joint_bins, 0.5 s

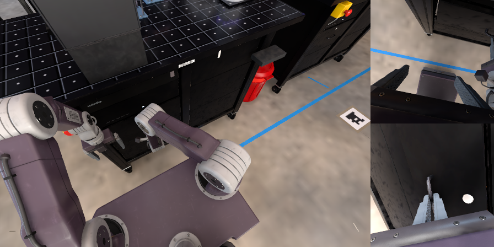R joints -22 94 87 -155 57 88, 568 -84 63, 83 -5 -56, 56 0 83, 10. L joints -8 46 109 0 25 8, 422 136 213, 0 0 -100, 0 -100 0, 110. Torso joints 586. Camera 1 -33 943, 45 -25 -86, -49 -87 0

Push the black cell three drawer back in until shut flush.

131 130 117 128 119 123 0 128 129 126 128 129 128 255 128
